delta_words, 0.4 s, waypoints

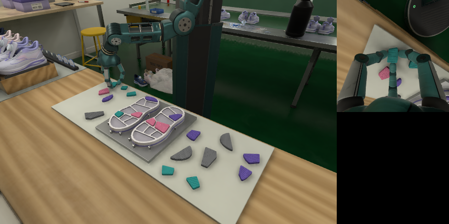R -264 455 859, 0 100 0, 81 0 -59, 30, tips 0 -23 153, 21 12 152, -21 12 152. Base. Camera 1300, -1 59 81, 100 1 0

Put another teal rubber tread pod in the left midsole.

R right 0 cw 1 close 18t500507498i492496496m508496496 B500500500
